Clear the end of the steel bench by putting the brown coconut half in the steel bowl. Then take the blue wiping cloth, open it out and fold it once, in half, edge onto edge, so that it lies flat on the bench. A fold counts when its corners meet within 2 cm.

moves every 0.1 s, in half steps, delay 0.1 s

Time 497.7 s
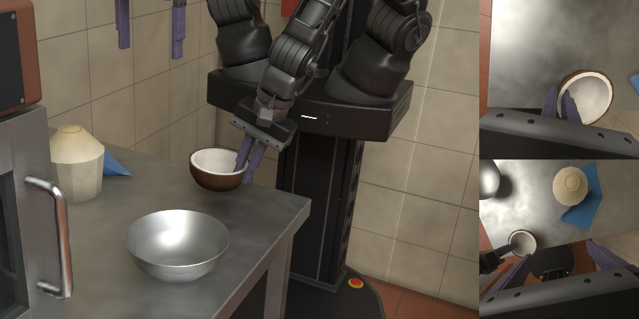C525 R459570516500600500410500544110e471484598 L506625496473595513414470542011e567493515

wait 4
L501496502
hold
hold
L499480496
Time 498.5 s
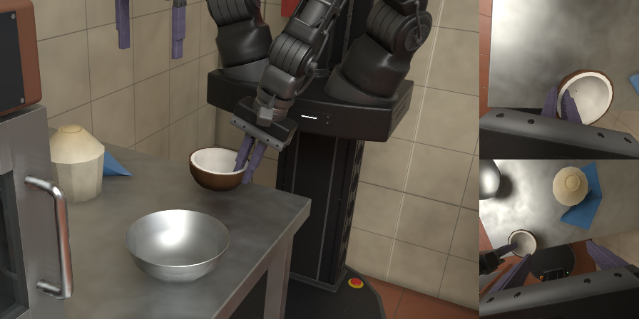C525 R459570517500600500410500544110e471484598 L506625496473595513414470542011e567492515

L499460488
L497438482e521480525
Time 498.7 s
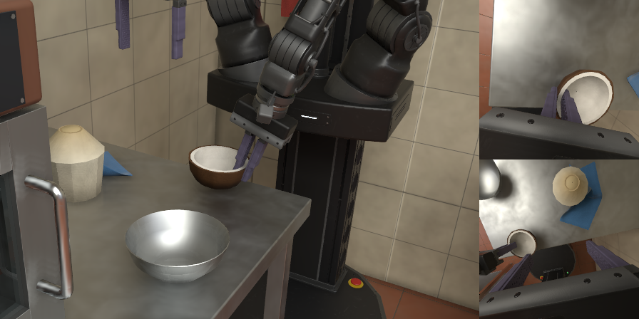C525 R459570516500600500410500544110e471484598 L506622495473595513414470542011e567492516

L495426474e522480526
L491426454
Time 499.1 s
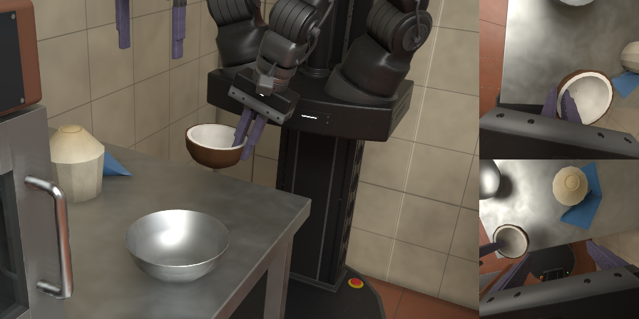C525 R459570517500600500410500544110e471484598 L504607486473595514414470542011e572488520

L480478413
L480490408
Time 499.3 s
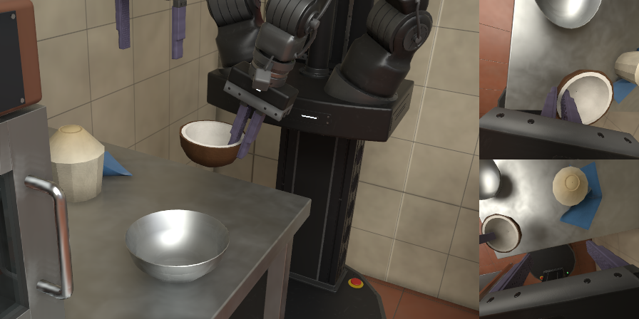C525 R459570516500600500410500544110e471484598 L502604477473595514414470542009e570490518

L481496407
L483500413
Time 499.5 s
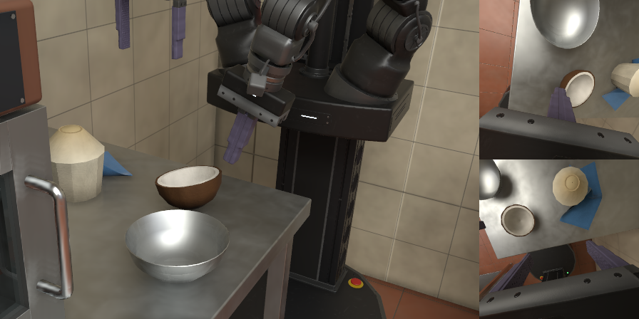C525 R459570516500600500410500544110e471484598 L500603466473595514414469542000e567493514

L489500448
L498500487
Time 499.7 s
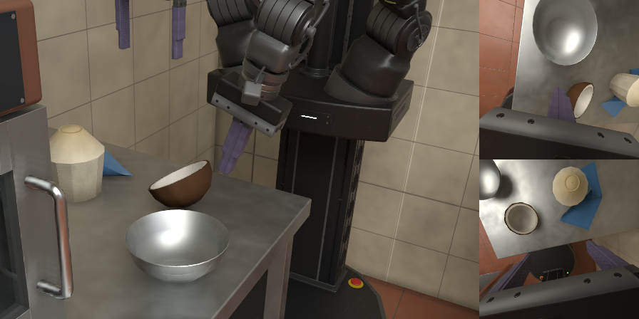C525 R459570516500600500410500544110e471484598 L498603457473595514414469542000e563498508

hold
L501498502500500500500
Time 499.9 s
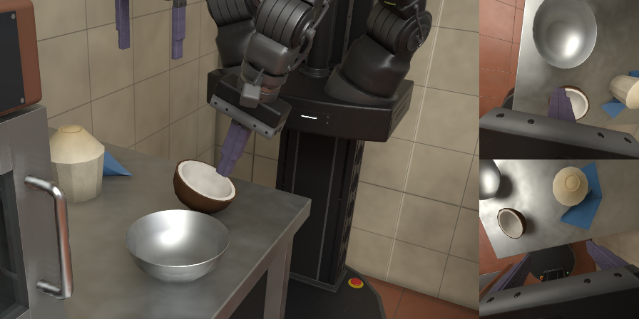C525 R459570517500600500410500544110e471484598 L498603457473595514414469542000e562499507

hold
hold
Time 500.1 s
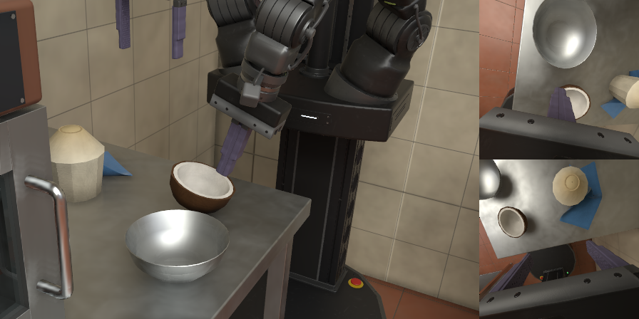C525 R459570517500600500410500544110e471484598 L498603457473595514414469542000e562500507

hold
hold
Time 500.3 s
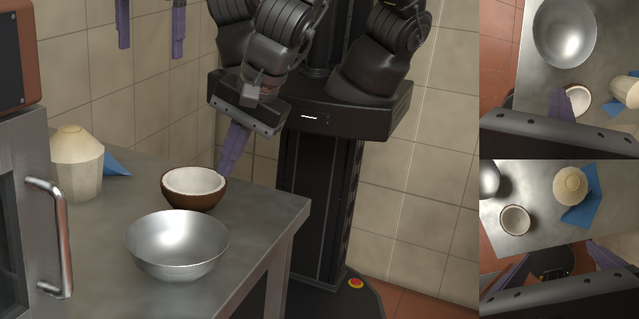C525 R459570516500600500410500544110e471484598 L498603457473595514414469542000e562500507

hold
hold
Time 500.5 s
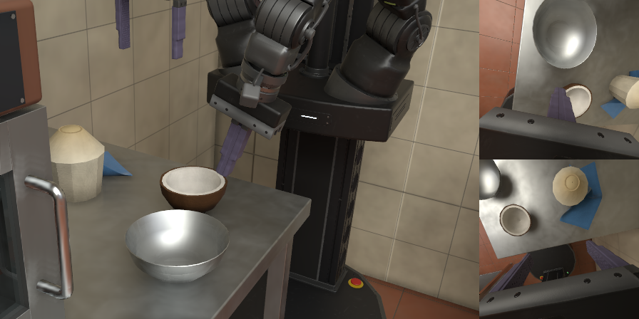C525 R459570517500600500410500544110e471484598 L498603457473595514414469542000e562500507

L505504516500500500540
L507510530500500500540
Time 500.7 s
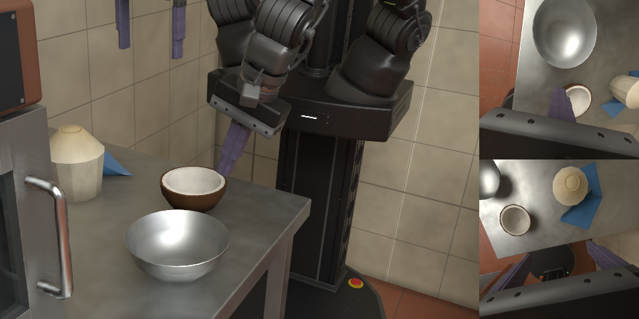C525 R459570516500600500410500544110e471484598 L498603457473595514414469542000e562500507

L506512535498500501540
L507512537498500501540
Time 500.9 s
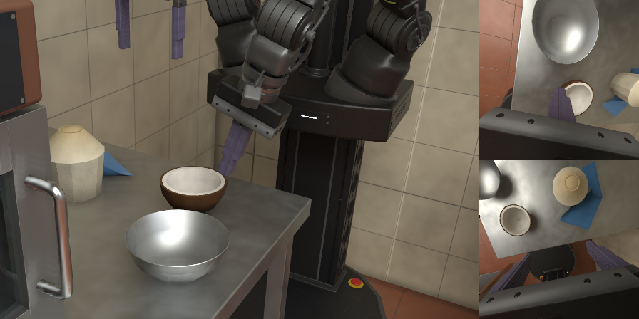C525 R459570517500600500410500544110e471484598 L499605461473595514414469542000e563498508

L507514537500500500540
L506514535500500500539
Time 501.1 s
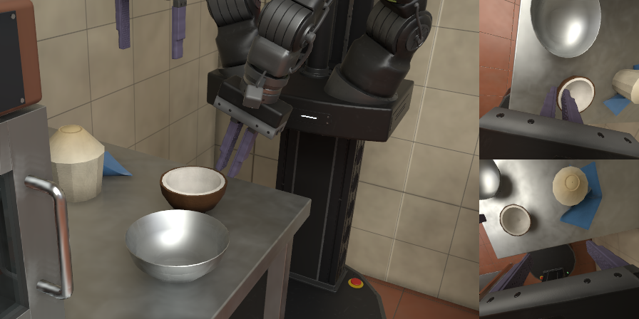C525 R459570517500600500410500544110e471484598 L499606465472595514415469542018e564497510

L505518534
L500524530
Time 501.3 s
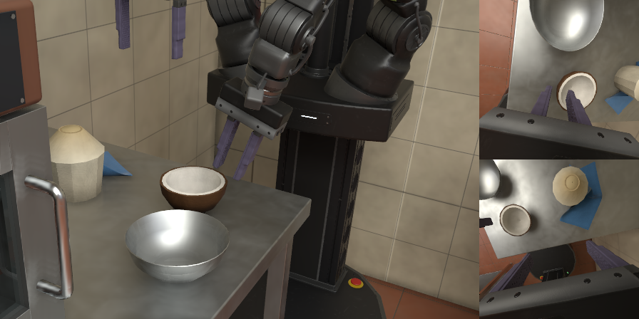C525 R459570517500600500410500544110e471484598 L500608469472595514414469542036e565496511

L495534524
L491544519
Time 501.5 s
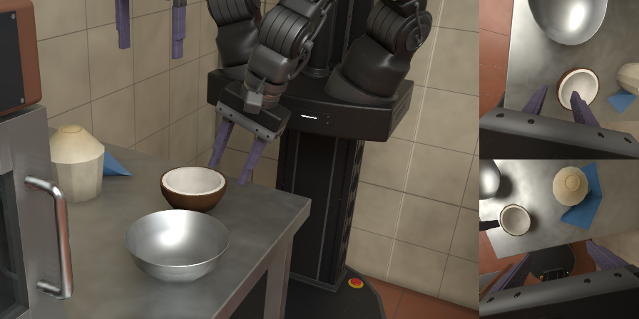C525 R459570517500600500410500544110e471484598 L499612472472595514415469542052e565495512

L489548513
L489546508
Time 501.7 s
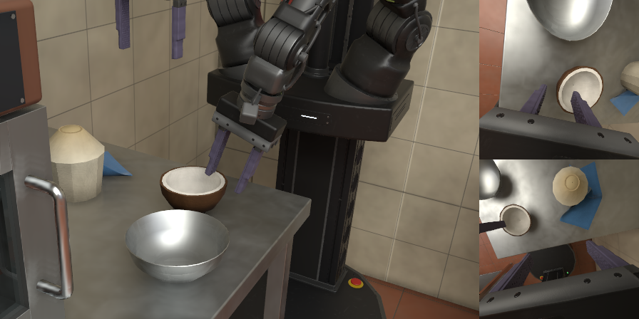C525 R459570517500600500410500544110e471484598 L498617473473595514414469542052e563497511

L489540508
L490534507
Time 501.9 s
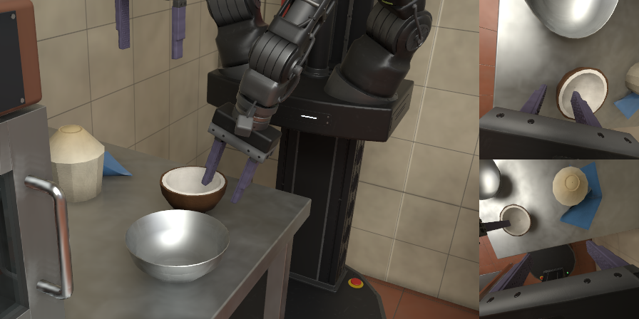C525 R459570516500600500410500544110e471484598 L496622474473595514414469542052e560499509

L496520505
hold
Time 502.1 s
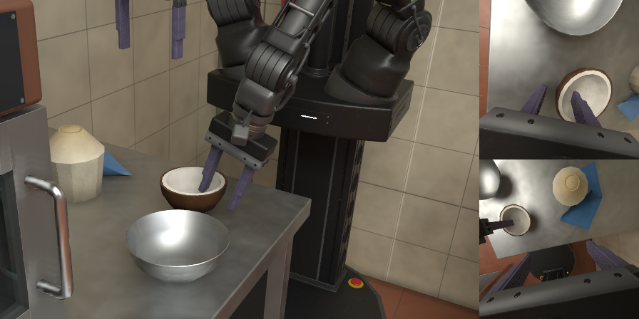C525 R459570517500600500410500544110e471484598 L495626475473595514414469542052e558501507

hold
L501498502500500500460
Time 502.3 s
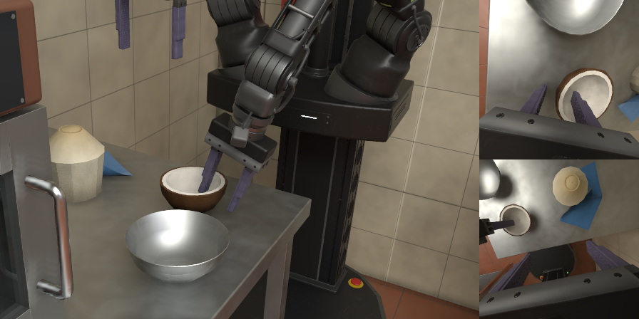C525 R459570517500600500410500544110e471484598 L495626475472595514414469542052e558502507

L500498500500500500460
L502498499498500501460
L503498500
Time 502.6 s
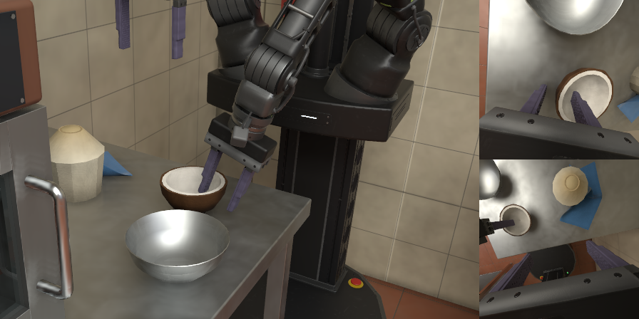C525 R459570517500600500410500544110e471484598 L495626475473595514414469542052e558502507

L502498503500500500460
L501498502500500500461
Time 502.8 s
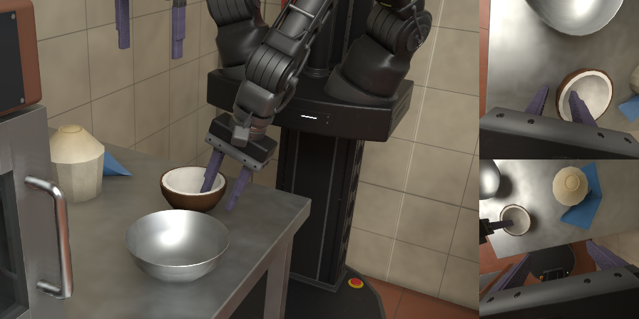C525 R459570517500600500410500544110e471484598 L495626475472595513415469542039e558502507

hold
hold
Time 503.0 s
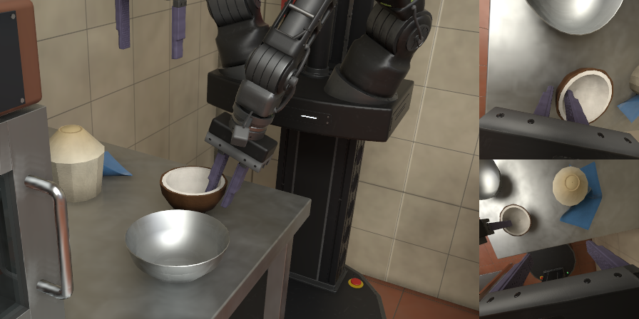C525 R459570517500600500410500544110e471484598 L495626475472595513415469542021e558502507

hold
hold
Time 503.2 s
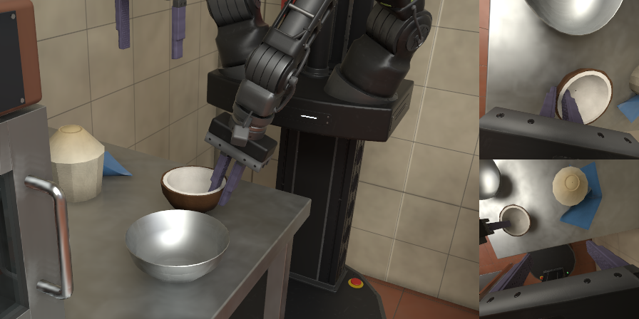C525 R459570517500600500410500544110e471484598 L495626475472595513415469542013e558502507

L501500502
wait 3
L500482497
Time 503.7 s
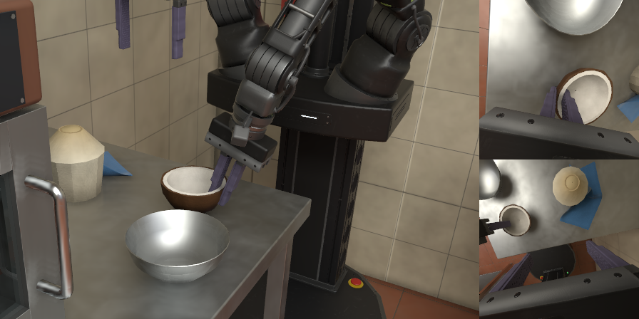C525 R459570517500600500410500544110e471484598 L495626475472595513415469542013e558502507

L501462492
L499436486
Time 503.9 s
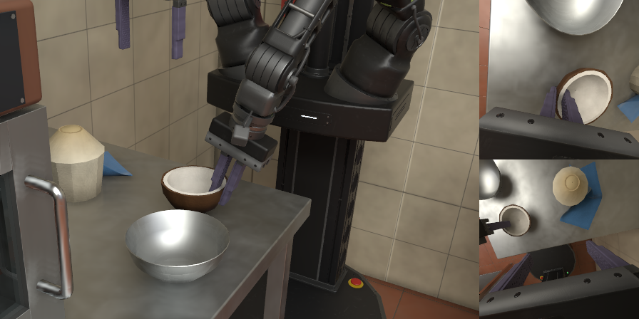C525 R459570516500600500410500544110e471484598 L496625474473595513414470542013e558501508

L499422478
L495422456
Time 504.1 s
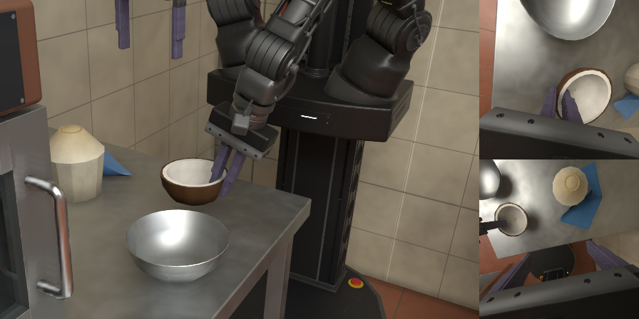C525 R459570516500600500410500544110e471484598 L495618473473595513414470542013e560499510

L494436435
L494460418
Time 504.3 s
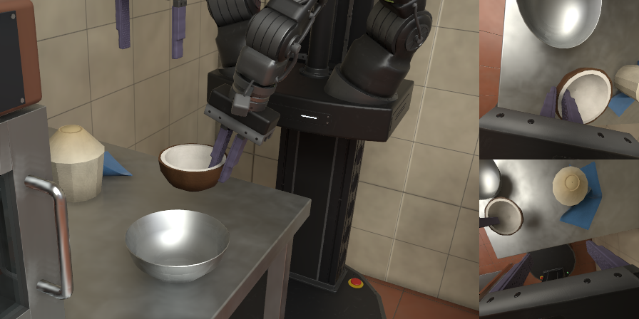C525 R459570517500600500410500544110e471484598 L495610468473595513414470542013e562497510

L492480409
L490490405
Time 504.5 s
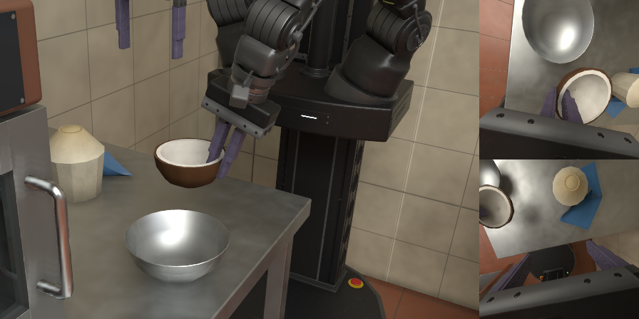C525 R459570517500600500410500544110e471484598 L494605459473595514414470542013e561500507

L490494405
L490494405
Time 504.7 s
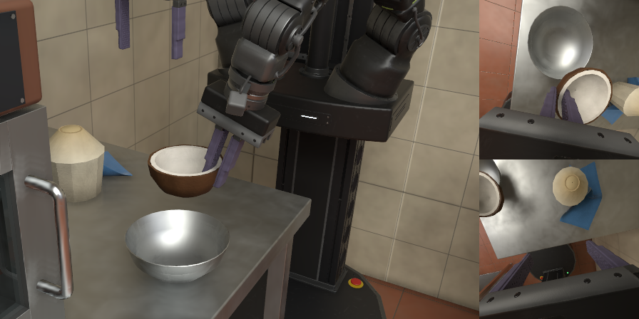C525 R459570516500600500410500544110e471484598 L493604449473595514414470542013e558506502

L492496412
L495504432
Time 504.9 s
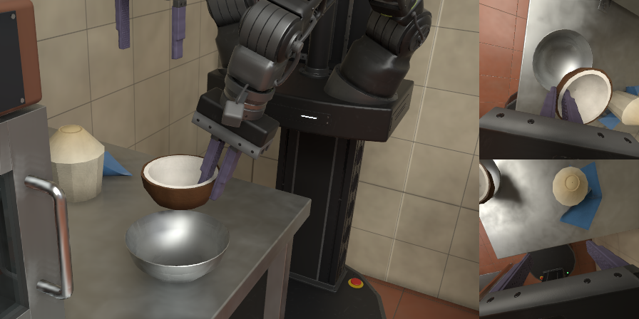C525 R459570516500600500410500544110e471484598 L492604438473595514414470542013e555515497

L494508455
L496504478
